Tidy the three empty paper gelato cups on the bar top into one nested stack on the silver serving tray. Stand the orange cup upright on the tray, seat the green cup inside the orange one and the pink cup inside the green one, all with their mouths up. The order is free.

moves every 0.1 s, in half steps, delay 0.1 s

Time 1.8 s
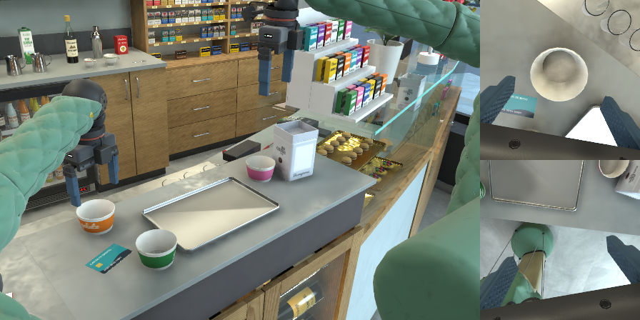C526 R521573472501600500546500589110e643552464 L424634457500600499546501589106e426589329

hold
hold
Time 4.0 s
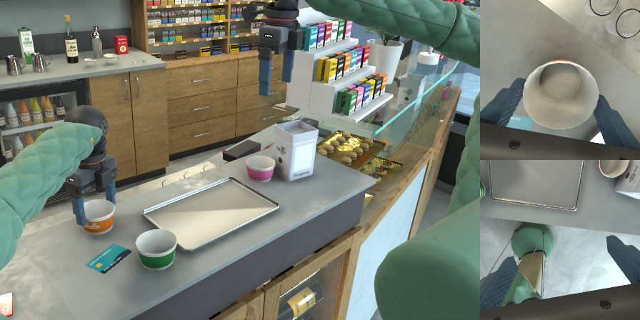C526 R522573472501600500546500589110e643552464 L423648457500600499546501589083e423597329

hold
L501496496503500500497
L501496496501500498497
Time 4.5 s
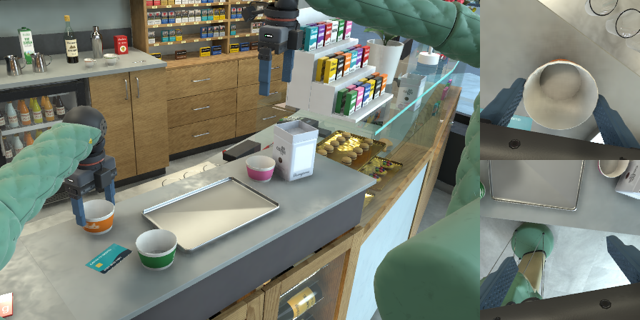C526 R522573472501600500546500589110e643552464 L423648457500600499546500589081e423597328

L501496498500500500497
L502498497500500500497
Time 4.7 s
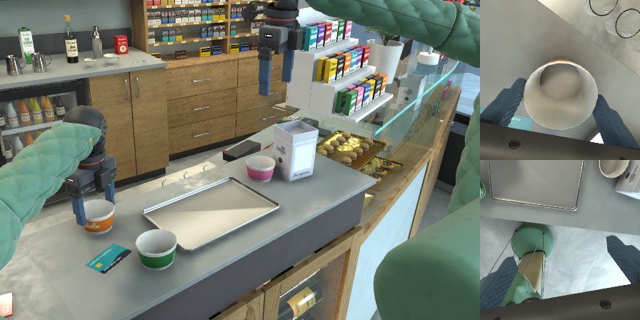C526 R522573472501600500546500589110e644552464 L423648457500600499546501589080e423597328

L501498496502500501497
L501496496502500501497
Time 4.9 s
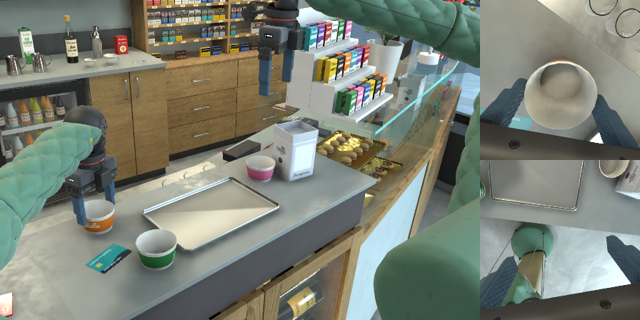C526 R522573472501600500546500589110e644552464 L423648457500600499546501589079e423597329

L501496496500500500497
L502496497500500500497
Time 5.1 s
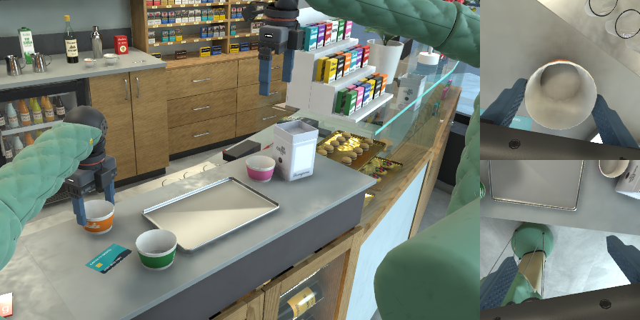C526 R522573472501600500546500589110e644552464 L423648457500600500546500589078e423597328

L501490498500500500497
L506472499500500500497
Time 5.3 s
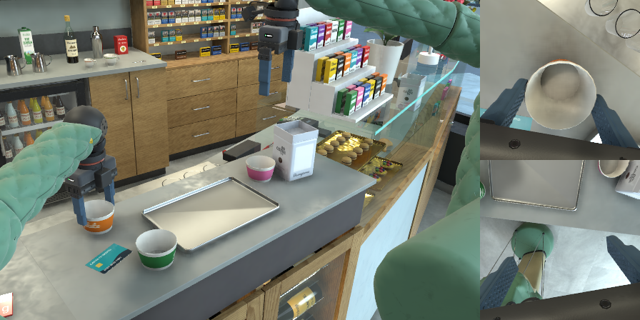C526 R522573472501600500546500589110e644552464 L423647457500600499546501589077e423597328

L519456502500500500497
L551450512500500500497
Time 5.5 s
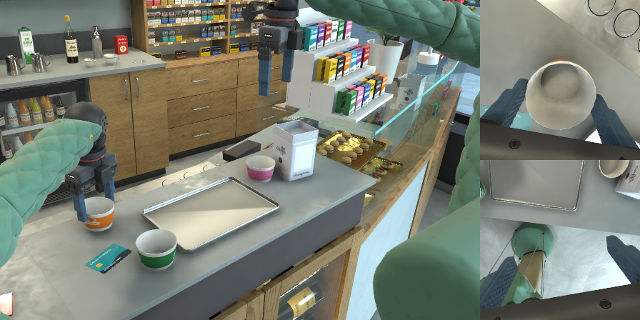C526 R521573472501600500546500589110e644552464 L423646457500600499546501589077e423596329

L587456522500500500497e536480545
L609472526500500500497e539482548
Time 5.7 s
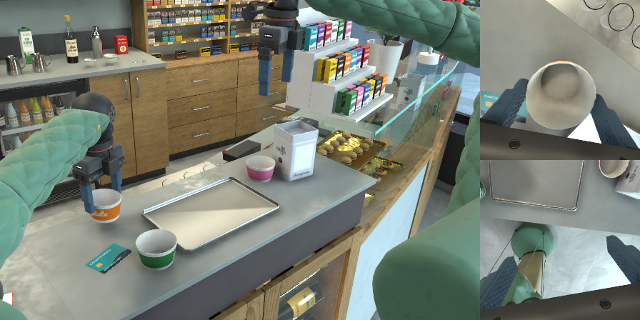C526 R521573472501600500546500589110e644552464 L428641458500600499546501589076e425593330

L611486523500500500497
L610492522500500500497
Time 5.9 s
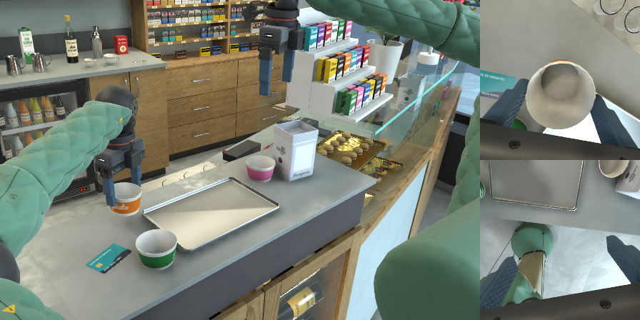C526 R522573472501600500546500589110e644552464 L442637462500600499546501589075e429590334

L605496521500500500497
L609498526501500498497
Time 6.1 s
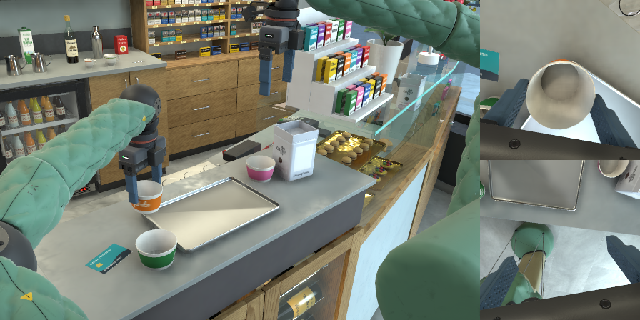C526 R522573472501600500546500589110e643552464 L451637464499600499546501589075e432588337

L609500526501500498497
L612502526500500500497
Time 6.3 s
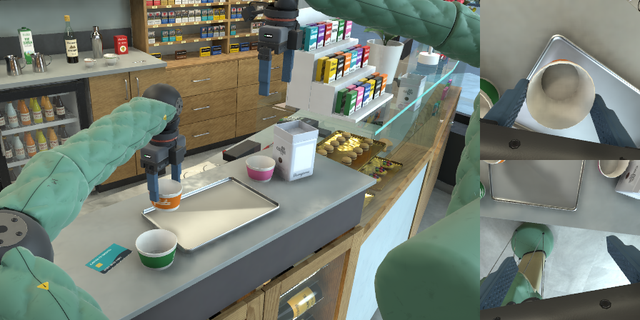C526 R521573472501600500546500589110e643551464 L465637468500600499546501589074e435588342

L611508523500500500497e552500558
L600520521500500500497
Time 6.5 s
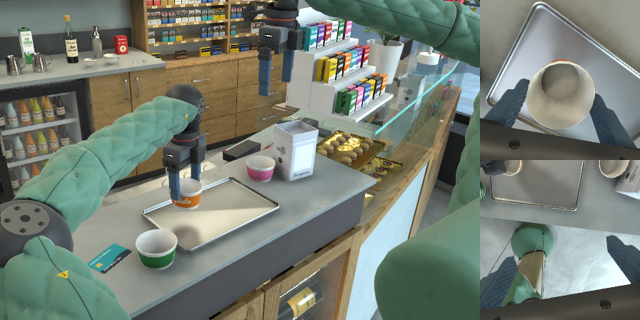C526 R521573472501600500546500589110e643551464 L473638470500600499546501589074e440587347

L578530517501500498497
L547536508501500498497
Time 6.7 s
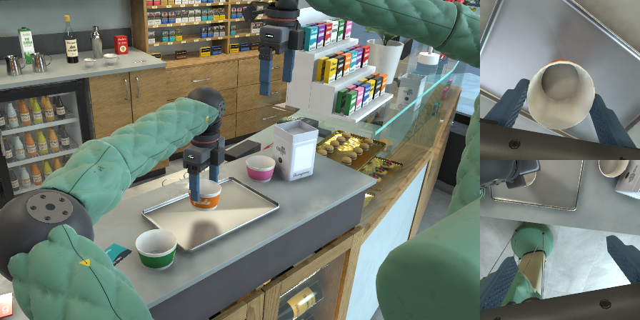C526 R522573472501600500546500589110e643551464 L487641474499600499546501589073e444586351

L513532500501500498497
L501518496500500500497
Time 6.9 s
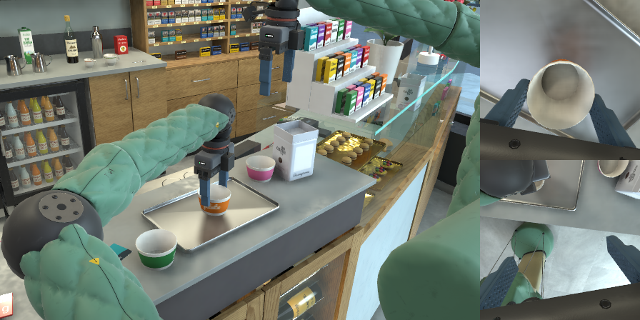C526 R522573472501600500546500589110e643551464 L491645475500600499546501589073e446588354

L501502496500500500497
hold
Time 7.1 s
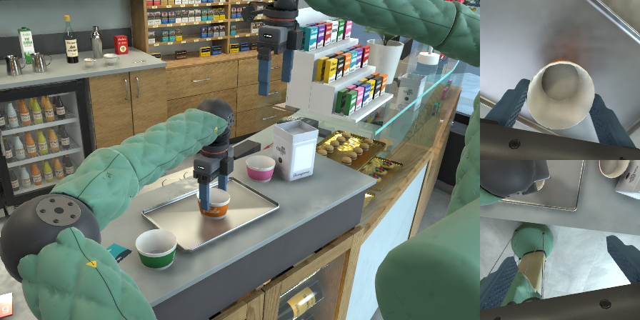C526 R521573472501600500546500589110e643551463 L490647474500600499546501589073e445590354

L502498497502500501497
L502498497502500501497
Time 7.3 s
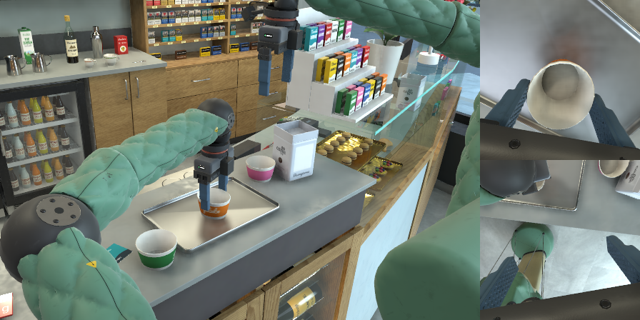C526 R522573472501600500546500589110e643551464 L490647474500600499546501589072e446590354

L500498497500500500497
L500498497500500500497
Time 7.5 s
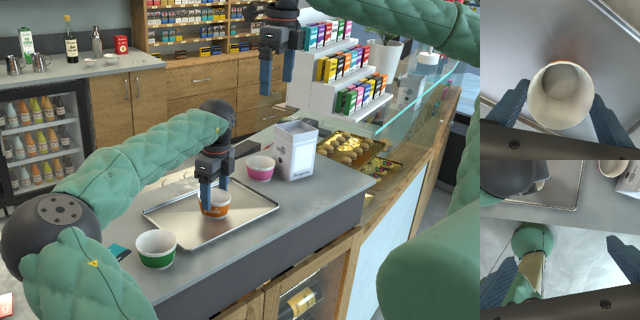C526 R522573472501600500546500589110e643551464 L491647474499600499546501589072e446589354

L500498497500500500534
hold
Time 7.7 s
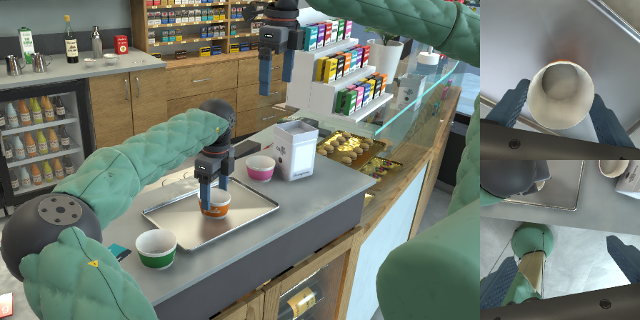C526 R522573472501600500546500589110e643551464 L490647475500600499546501589072e446589354

hold
L501496496
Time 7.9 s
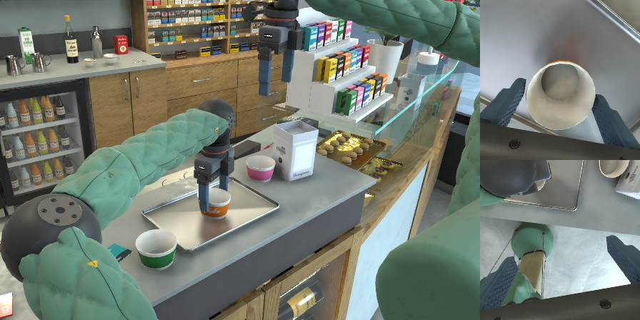C526 R521573472501600500546500589110e643551464 L490647475500600499546501589092e446590354

hold
hold
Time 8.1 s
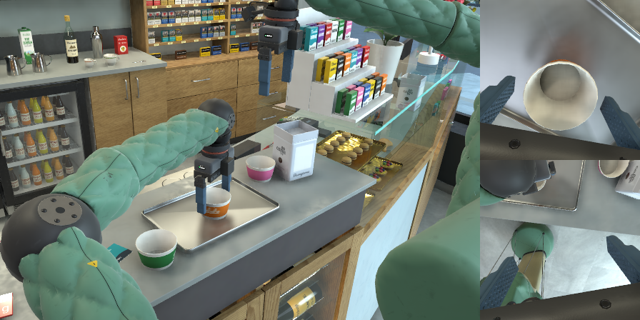C526 R522573472501600500546500589110e643551464 L490647475500600499546501589106e446590354

hold
hold
L502476497
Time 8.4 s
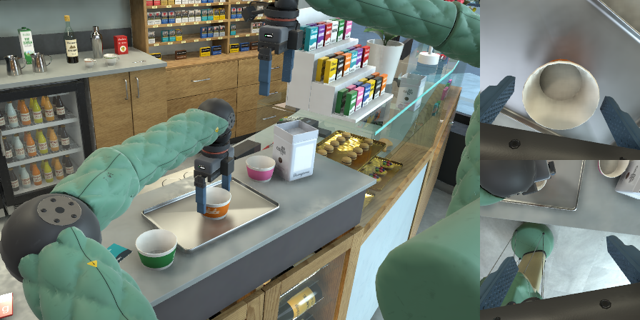C526 R522573472501600500546500589110e643551464 L490647474500600499546501589106e446589354

L501454493
L489438471
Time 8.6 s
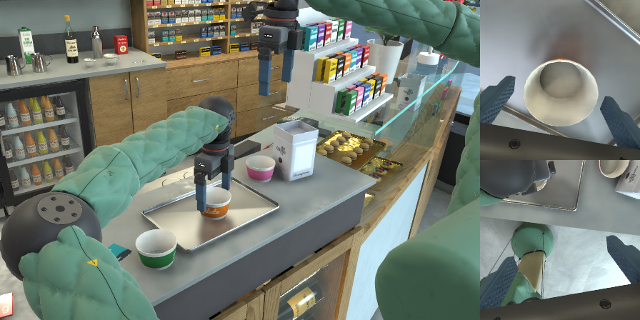C526 R521573472501600500546500589110e643551464 L490644474500600499546501589106e446589354

L475436450
L459450428
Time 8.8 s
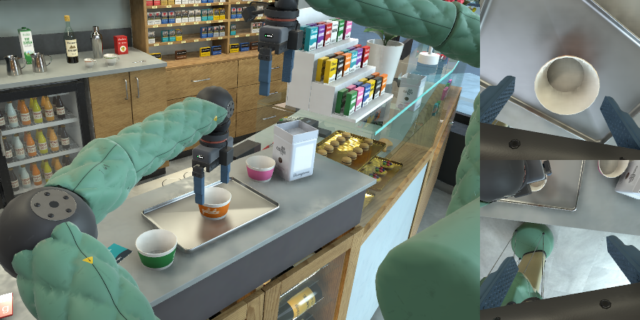C526 R522573472501600500546500589110e643551464 L489637471499600499546501589106e445586352

L453472413e452488435
L448488407e447496428
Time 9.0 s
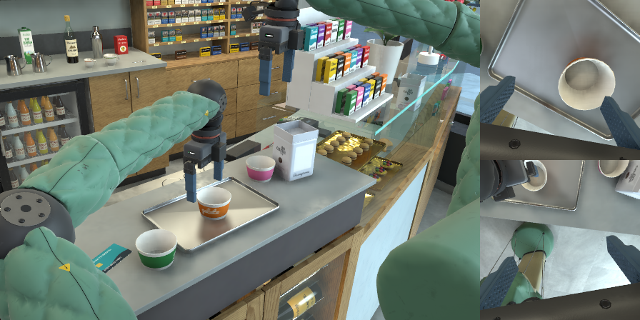C526 R522573472501600500546500589110e643551463 L484633463499600500547501589106e441583345

L448494407e448502430
L448498410e449508428
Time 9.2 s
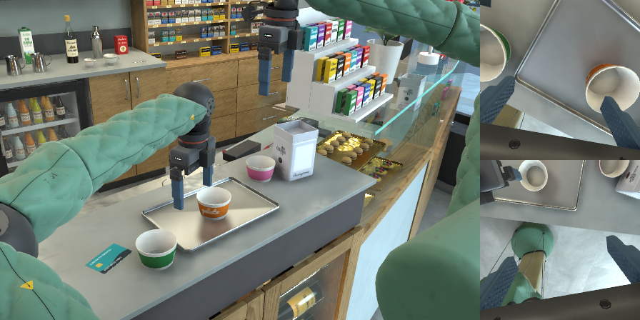C526 R521573472501600500546500589110e643551464 L478632453499600500547500589106e434581336

L452498412e454508429
L453502413e458510430
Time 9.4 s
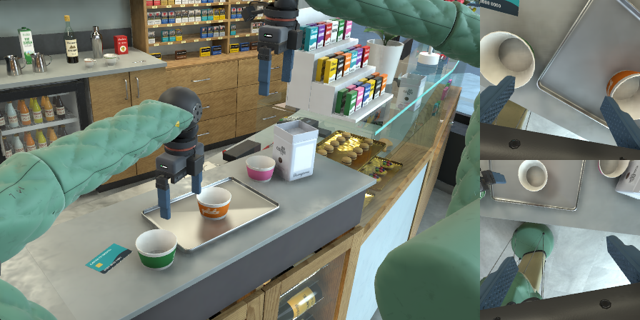C526 R521573472501600500546500589110e643551464 L473632444499600500547500589106e428581327

L456504423e464514439
L465508440e473516456
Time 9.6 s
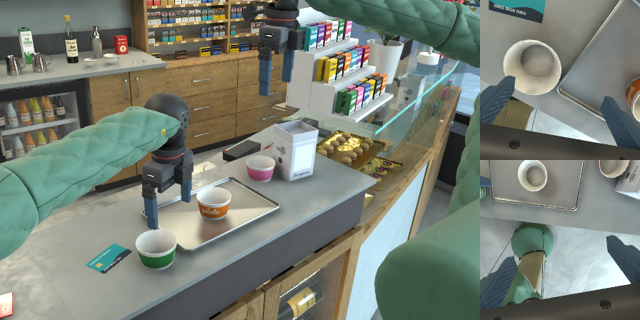C526 R522573472501600500546500589110e643552464 L468633436499600500547501589106e424581318

L478510463e483514477
L492508481
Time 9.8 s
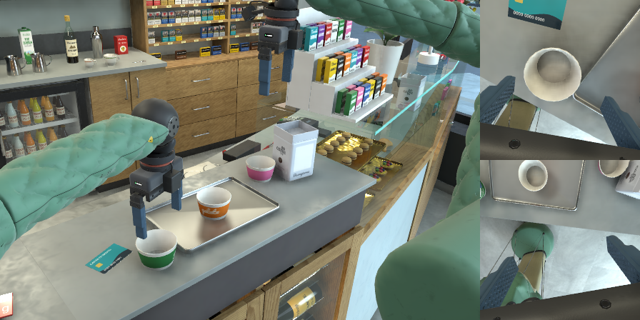C526 R521573472501600500546500589110e643552464 L464634430500600500547500589106e420582311

L499500494
hold
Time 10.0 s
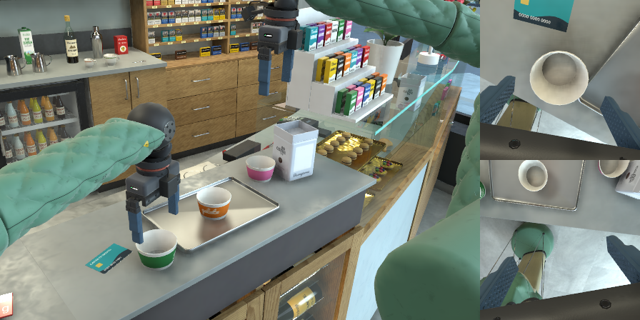C526 R521573472501600500546500589110e643552464 L463635429500600499546501589106e419582309

hold
hold
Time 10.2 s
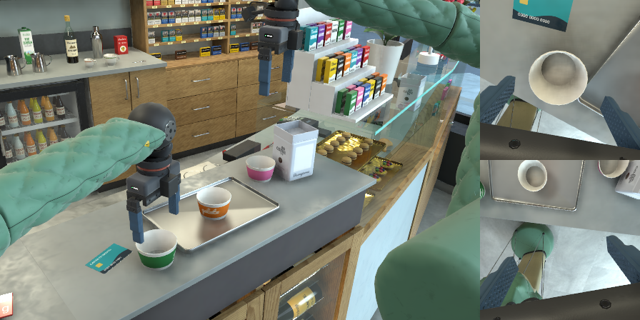C526 R522574472501600500546500589110e643552464 L464635429500600499546501589106e419582309

hold
L499514494
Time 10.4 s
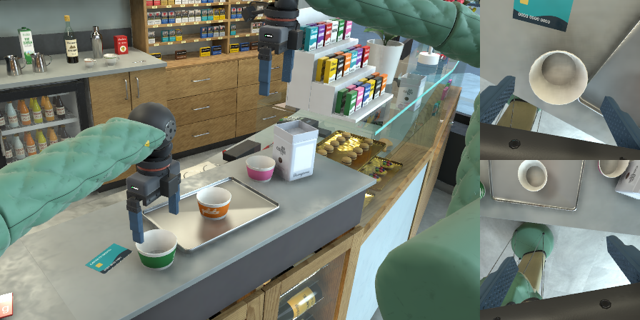C526 R522573472501600500546500589110e643552464 L464635429500600499546501589106e419582309

L499532494
L499548494
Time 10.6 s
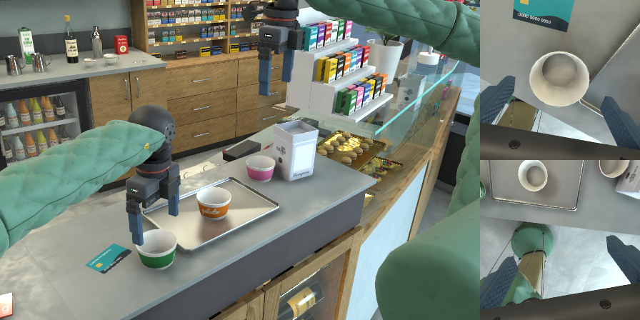C526 R522573472501600500546500589110e643551464 L463637429500600499546501589106e419583309

L499548494500500500476
L499540494
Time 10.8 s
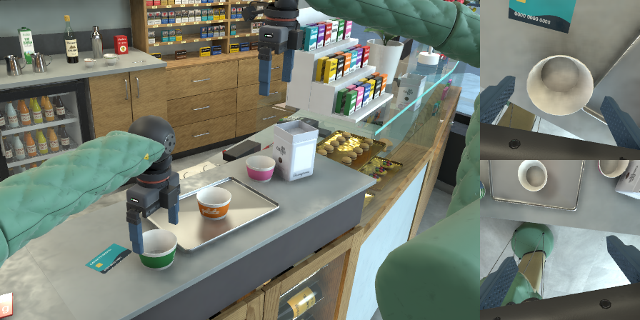C526 R522573472501600500546500589110e643552464 L463642429500600499547501589106e418585309

L499526494
L501512496
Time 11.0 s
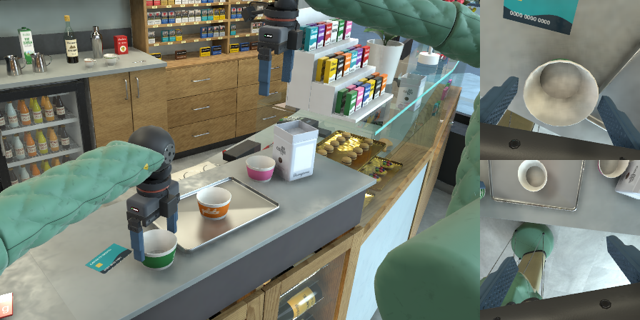C526 R521573472501600500546500589110e643552464 L463647429500600499546501589088e417588310

hold
hold
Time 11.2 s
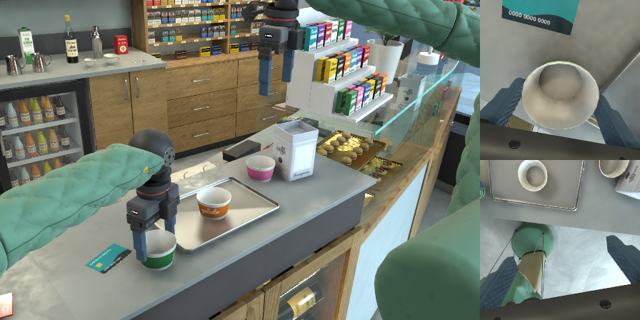C526 R522573472501600500546500589110e643552464 L463647429500600499546501589083e417589309

hold
hold
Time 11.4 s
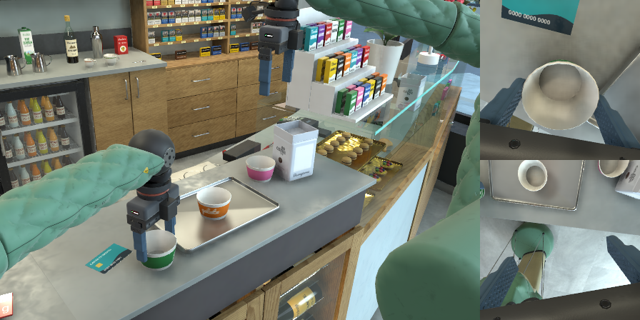C526 R522573472501600500546500589110e643552464 L463648429500600499546501589083e417589310

hold
L502498497501500498497
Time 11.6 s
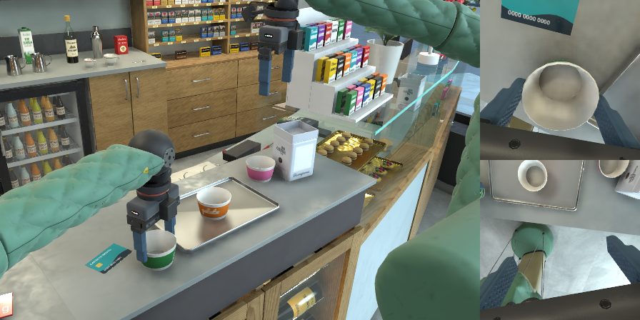C526 R522573472501600500546500589110e643552464 L463648429500600499546501589083e417589310

L502496497501500498496
L501496496500500500490
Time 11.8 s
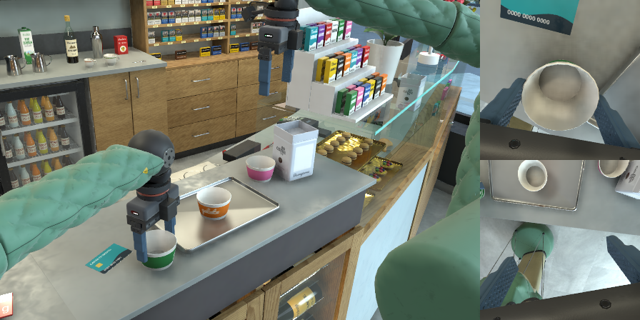C526 R522573472501600500546500589110e643552464 L463648429500600499546501589082e416589310

L501496496502500501506
L501496498502500501506
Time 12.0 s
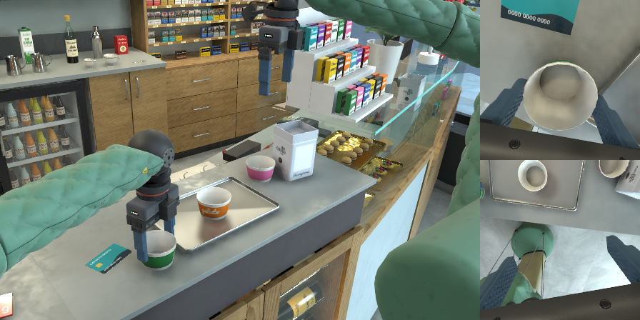C526 R522573472501600500546500589110e643552464 L463648429500600499546501589078e416589309

L501496498500500500506
hold
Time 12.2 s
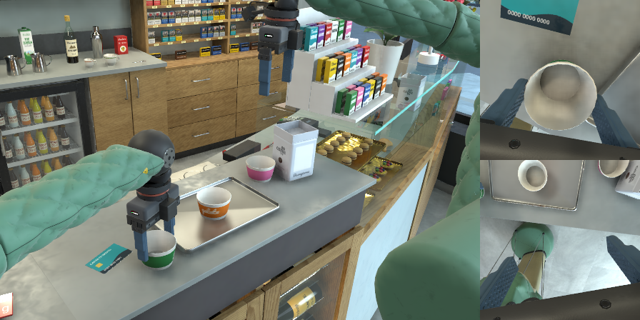C526 R522573472501600500546500589110e643552464 L463648429500600500546500589077e416589309

hold
L502496497500500500506
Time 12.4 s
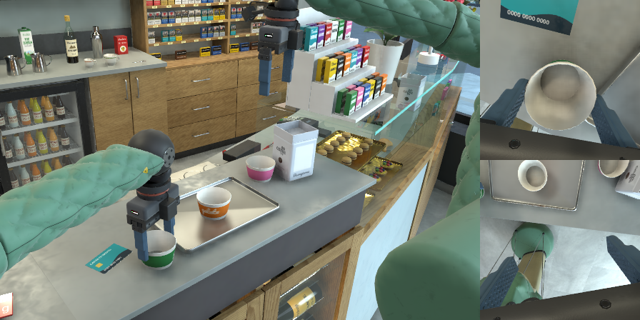C526 R522573472501600500546500589110e643552464 L463648429500600499546501589076e416589310

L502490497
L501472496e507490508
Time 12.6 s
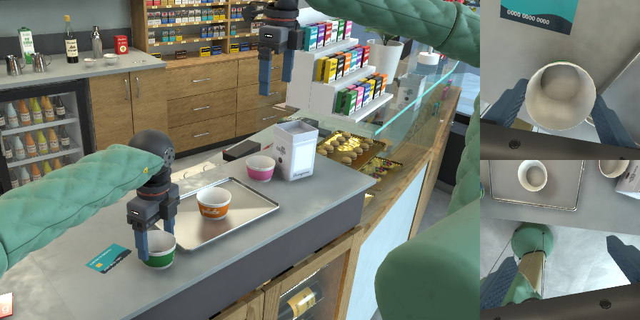C526 R522573472501600500546500589110e643552464 L463648429500600499546501589075e416589310

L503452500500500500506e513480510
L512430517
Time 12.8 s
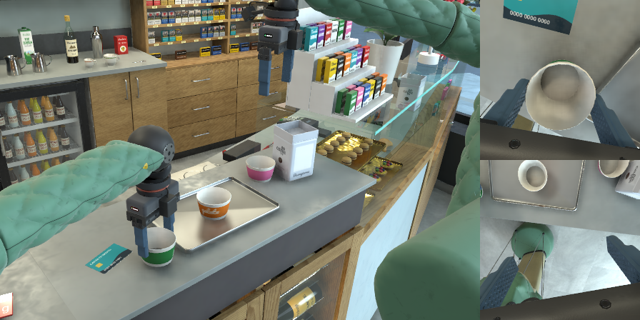C526 R521573472501600500546500589110e643552464 L463644429500600499547501589074e417588309

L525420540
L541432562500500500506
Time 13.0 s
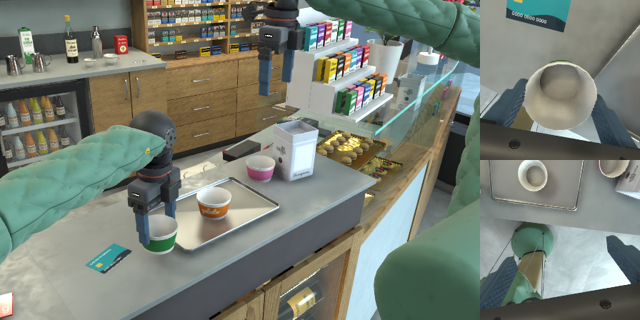C526 R522573472501600500546500589110e644552464 L465637431500600499547501589076e419584311

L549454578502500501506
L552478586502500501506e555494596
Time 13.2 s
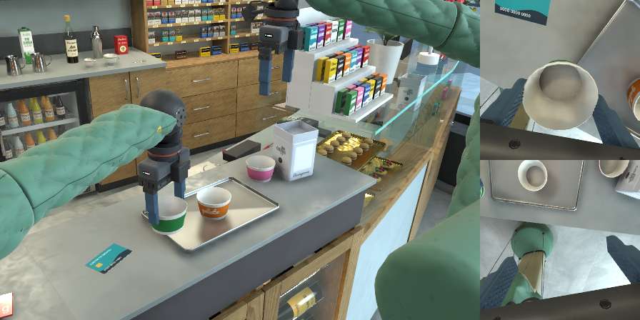C526 R522573472501600500546500589110e643552464 L469630439500600499546501589079e423581317

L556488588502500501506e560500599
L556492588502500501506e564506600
